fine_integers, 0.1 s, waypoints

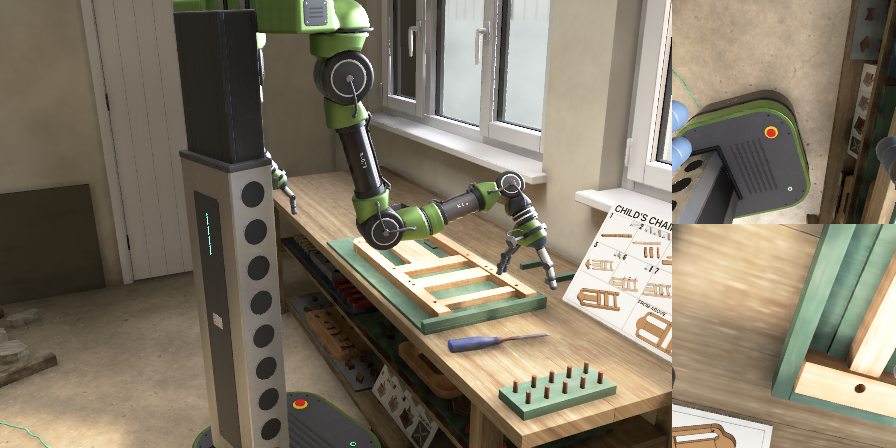R 464 -479 101, 0 0 -100, -7 100 0, 126, tips 0 -75 146, 12 73 147, -12 74 147. L 276 400 114, -1 0 -100, 94 -35 -1, 111, tips 0 65 146, 12 -63 147, -12 -63 147. Base. Camera -853 -1361 774, 59 74 -32, 78 -63 -3
46367,-47946,10091,-1123,31377,10,12610,0,-7518,14558,1152,7327,14692,-1151,7374,14670,27606,40013,11446,-25787,-17825,23,11096,0,6491,14565,1152,-6311,14672,-1151,-6320,14675,0,0,0

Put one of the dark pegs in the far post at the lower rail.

44866,-50614,10022,-1126,31453,7,10358,0,-5978,14522,1151,5891,14644,-1152,5669,14687,27596,39943,11481,-25787,-17825,23,11098,0,6485,14570,1151,-6331,14699,-1152,-6286,14650,9,10,-2
